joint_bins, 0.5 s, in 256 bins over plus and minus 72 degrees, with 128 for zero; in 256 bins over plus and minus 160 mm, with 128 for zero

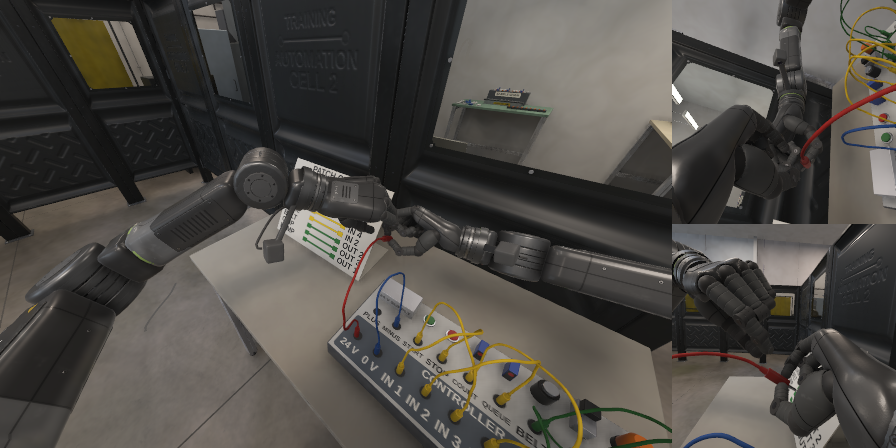R joints 102 68 -109 119 31 10 91, 455 -103 1082, 9 82 -56, 73 32 60, 1, tips 18 34 107, 19 55 108, 7 45 63, -10 43 56, -22 42 51. L joints 81 28 -59 109 92 -50 -37, 432 -83 1130, 42 -48 -77, 31 87 -38, 12, tips 15 -27 125, 15 -66 125, 7 -44 74, -10 -40 66, -21 -39 59. Torso joints 283. Base. Head 0 34. Camera 105 -1 1387, 80 0 -61, 0 -100 0

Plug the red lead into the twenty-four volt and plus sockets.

128 128 128 128 128 129 129 0 128 128 128 128 128 128 128 128 128 128 128 128 128 128 128 128 128 128 128 128 128 128 33 128 128 128 128 128 128 128 128 128 128 128 128 128 128 128 128 128 128 128 128 128
